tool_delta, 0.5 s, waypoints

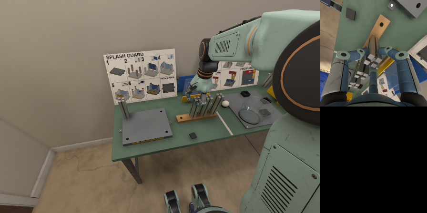R 181 429 423, 0 100 0, -20 0 98, 29, tips 0 -21 145, 19 10 146, -21 11 145. Base. Head -12 48. Camera 574, 0 74 67, 100 0 0

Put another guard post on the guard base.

R507498459500500500485t500514494i479490489m522491490 B500500500 E501500
